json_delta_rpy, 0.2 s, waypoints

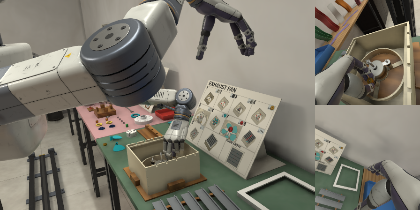R 623 -124 1260, 0 0 -100, 100 0 0, 96, tips 15 -12 123, 21 106 124, 4 106 125, -13 107 122, -28 104 102. L 527 131 863, -5 -1 -100, 61 79 -4, 11, tips 16 -32 124, 25 -58 126, 7 -58 125, -10 -43 56, -22 -42 51. Base. Camera 353 -762 1346, 14 95 -29, 98 -17 -8

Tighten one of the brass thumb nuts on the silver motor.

{"right": {"position": {"x": -0.4, "y": 0.9, "z": 0.0}, "thumb": {"thumb_x": -0.1, "thumb_y": 0.0, "thumb_z": 0.0}}, "left": {"position": {"x": -0.5, "y": 0.8, "z": 0.0}, "rotation": {"roll": -1.2, "pitch": -1.6, "yaw": 22.1}, "grip": 0.20, "thumb": {"thumb_x": -0.1, "thumb_y": 4.5, "thumb_z": 0.0}, "index": {"index_x": -0.1, "index_y": -6.6, "index_z": -0.1}, "middle": {"middle_x": 0.0, "middle_y": -5.5, "middle_z": 0.0}, "ring": {"ring_x": -0.3, "ring_y": 0.6, "ring_z": 0.1}, "little": {"little_x": 0.5, "little_y": 0.2, "little_z": 0.2}}, "base": {"forward": 0.0, "left": 0.1, "turn_left": 0.0}}
